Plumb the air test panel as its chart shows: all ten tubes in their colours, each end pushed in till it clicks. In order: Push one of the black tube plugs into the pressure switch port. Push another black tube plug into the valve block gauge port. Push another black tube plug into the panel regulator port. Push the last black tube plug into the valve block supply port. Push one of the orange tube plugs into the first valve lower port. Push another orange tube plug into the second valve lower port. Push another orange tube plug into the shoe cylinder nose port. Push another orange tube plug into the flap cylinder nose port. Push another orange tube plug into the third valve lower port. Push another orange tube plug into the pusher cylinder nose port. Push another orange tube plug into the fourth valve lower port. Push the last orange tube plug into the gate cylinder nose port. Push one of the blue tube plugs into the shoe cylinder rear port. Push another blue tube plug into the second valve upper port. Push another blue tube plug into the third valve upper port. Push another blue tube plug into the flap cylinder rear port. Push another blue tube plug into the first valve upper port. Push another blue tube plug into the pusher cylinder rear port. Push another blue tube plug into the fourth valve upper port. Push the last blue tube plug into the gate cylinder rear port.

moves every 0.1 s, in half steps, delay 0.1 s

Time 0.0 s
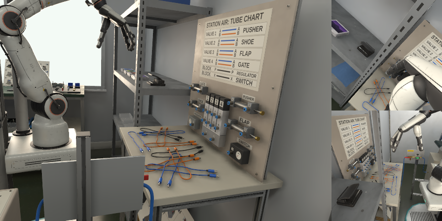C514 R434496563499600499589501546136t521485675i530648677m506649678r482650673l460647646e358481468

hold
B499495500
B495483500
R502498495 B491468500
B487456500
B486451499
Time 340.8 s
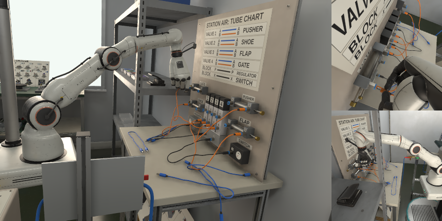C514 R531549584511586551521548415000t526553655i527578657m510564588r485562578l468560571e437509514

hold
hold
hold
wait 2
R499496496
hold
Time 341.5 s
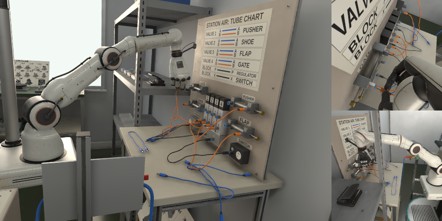C514 R531549584511586551521548415000t526553655i527578657m510564589r486562579l469560572e437509514

R500494496
hold
R499494496
R499494496
hold
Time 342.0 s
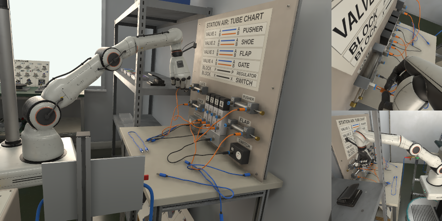C514 R531548584511586551521548415000t526553655i527578657m510564589r486562579l469560572e437509514

R501496497
R502496499
R504498499
R504498499
R504498499
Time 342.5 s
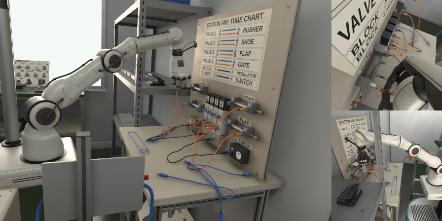C514 R532548584511586551521548415000t526553655i527578657m510564589r486562579l469560572e439512516

hold
Rt502510495i501491495l501500501
Rt502512494i501489494
Rt502511494
Rt502509495i501492496
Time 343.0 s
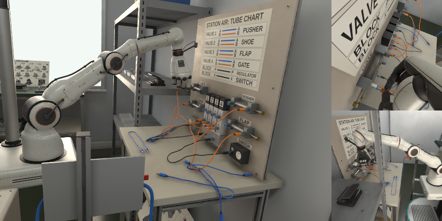C514 R532547585511586551521548415000t525553655i526578657m510564589r486562579l469560572e440513516

Rt502512493i502489494
Rt502509495i501492496r500500499
R501498497
hold
R502498499t503510495i502491496
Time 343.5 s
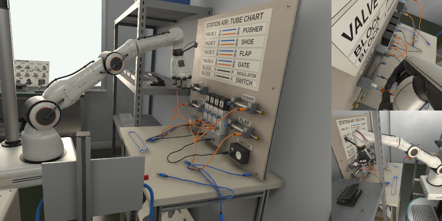C514 R532547585511585551521548415000t525553655i526578657m510564589r486562579l469560572e440515517

R502498499t503512494i502489494
R502500499t503514493i503487493
R503500501502500499500t503516492i503486492
R503500503t503518490i503484490e514526510
Rt503519490i503481489
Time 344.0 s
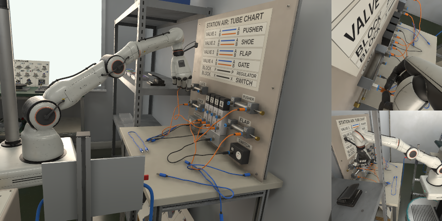C514 R533548585511585551520548415000t526553655i527578657m510564589r486562579l469560572e442517518

R501498502
hold
Rt504518489i504481489
hold
hold
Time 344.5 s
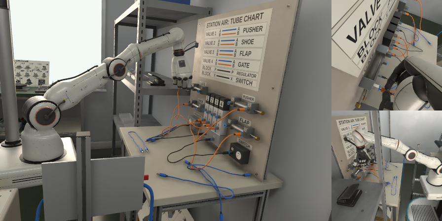C514 R534547585511585551520548415000t525554655i526579657m510564589r486562579l469560572e443520519

hold
R500500500503500501500e508518505
R504502500e514532508
Re512530508
Rt503517490i504480488
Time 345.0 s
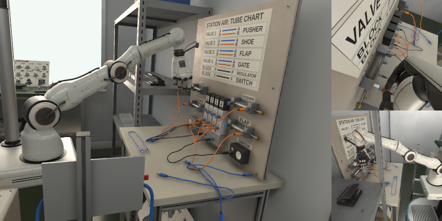C514 R534547586511584552519550415000t524554655i526579657m510564589r486562579l469560572e445525520

hold
hold
hold
hold
hold
R498500501t502509496i502490495e494488496
